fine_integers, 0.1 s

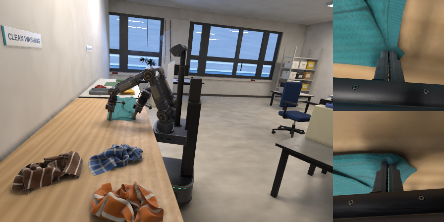R 331 192 818, 43 10 -90, -34 94 -6, 2. L 497 266 816, 15 -1 -99, -34 94 -7, 2. Base. Camera -125 1613 1318, 12 -95 -28, -99 -14 7
33054,19241,81829,-4843,26367,298,209,49733,26604,81649,-5266,29446,-599,161,0,0,0

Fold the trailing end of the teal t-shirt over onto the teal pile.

33035,19086,81465,-4894,26401,191,712,49789,26527,81448,-5249,29452,-594,667,-4,15,-5
